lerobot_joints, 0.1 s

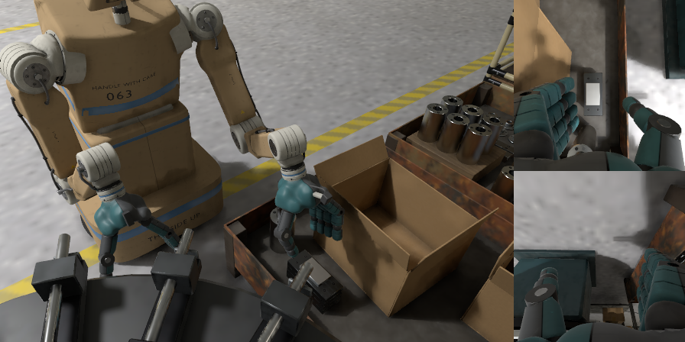R joints 30 3 138 -4 -111 -84, 552 -202 370, 47 0 -88, 0 100 0, 156, tips 0 -96 181, 43 93 184, 14 93 184, -14 93 184, -43 93 184. L joints 58 12 99 5 -103 106, 742 175 371, 40 1 -91, 1 -100 0, 89, tips 0 59 180, 43 -56 184, 14 -56 184, -14 -56 184, -43 -56 184. Torso joints 7. Camera 1175 -322 1167, -60 45 -66, 60 80 0
{"right_j1.pos": 30.0, "right_j2.pos": 2.8, "right_j3.pos": 137.9, "right_j4.pos": -3.5, "right_j5.pos": -110.5, "right_j6.pos": -83.6, "right_grip.pos": 100, "right_thumb_x.pos": 0.0, "right_thumb_y.pos": -95.8, "right_thumb_z.pos": 180.6, "right_index_x.pos": 42.7, "right_index_y.pos": 92.9, "right_index_z.pos": 183.7, "right_middle_x.pos": 14.2, "right_middle_y.pos": 92.9, "right_middle_z.pos": 183.7, "right_ring_x.pos": -14.2, "right_ring_y.pos": 92.9, "right_ring_z.pos": 183.7, "right_little_x.pos": -42.7, "right_little_y.pos": 92.9, "right_little_z.pos": 183.7, "left_j1.pos": 58.0, "left_j2.pos": 12.2, "left_j3.pos": 99.2, "left_j4.pos": 5.3, "left_j5.pos": -103.5, "left_j6.pos": 105.6, "left_grip.pos": 57, "left_thumb_x.pos": 0.0, "left_thumb_y.pos": 58.9, "left_thumb_z.pos": 180.4, "left_index_x.pos": 42.7, "left_index_y.pos": -55.8, "left_index_z.pos": 183.7, "left_middle_x.pos": 14.2, "left_middle_y.pos": -55.8, "left_middle_z.pos": 183.7, "left_ring_x.pos": -14.2, "left_ring_y.pos": -55.8, "left_ring_z.pos": 183.7, "left_little_x.pos": -42.7, "left_little_y.pos": -55.8, "left_little_z.pos": 183.7, "t1.pos": 6.6}

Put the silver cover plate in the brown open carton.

{"right_j1.pos": 29.9, "right_j2.pos": 2.7, "right_j3.pos": 137.8, "right_j4.pos": -3.5, "right_j5.pos": -110.4, "right_j6.pos": -83.6, "right_grip.pos": 100, "right_thumb_x.pos": 0.0, "right_thumb_y.pos": -95.8, "right_thumb_z.pos": 180.6, "right_index_x.pos": 42.7, "right_index_y.pos": 92.8, "right_index_z.pos": 183.7, "right_middle_x.pos": 14.2, "right_middle_y.pos": 92.8, "right_middle_z.pos": 183.7, "right_ring_x.pos": -14.2, "right_ring_y.pos": 92.8, "right_ring_z.pos": 183.7, "right_little_x.pos": -42.7, "right_little_y.pos": 92.8, "right_little_z.pos": 183.7, "left_j1.pos": 59.1, "left_j2.pos": 12.5, "left_j3.pos": 96.1, "left_j4.pos": 5.7, "left_j5.pos": -103.7, "left_j6.pos": 105.4, "left_grip.pos": 50, "left_thumb_x.pos": 0.0, "left_thumb_y.pos": 53.9, "left_thumb_z.pos": 180.4, "left_index_x.pos": 42.7, "left_index_y.pos": -46.8, "left_index_z.pos": 183.7, "left_middle_x.pos": 14.2, "left_middle_y.pos": -46.8, "left_middle_z.pos": 183.7, "left_ring_x.pos": -14.2, "left_ring_y.pos": -46.8, "left_ring_z.pos": 183.7, "left_little_x.pos": -42.7, "left_little_y.pos": -46.8, "left_little_z.pos": 183.7, "t1.pos": 6.5}
